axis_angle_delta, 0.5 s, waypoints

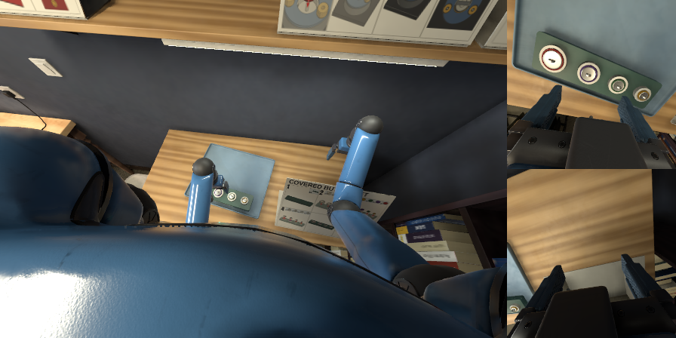R 575 -277 211, 0 0 -100, 0 -100 0, 94. L 317 256 130, 0 0 -100, 15 -99 0, 94. Base. Camera 91 16 892, 44 11 -89, 25 -97 0

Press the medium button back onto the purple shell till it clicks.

right position: 0.0 0.0 0.0
left position: -0.3 -0.4 0.6; rotation: 0.00 0.00 -1.00 8.3
base: 0.0 0.0 0.0
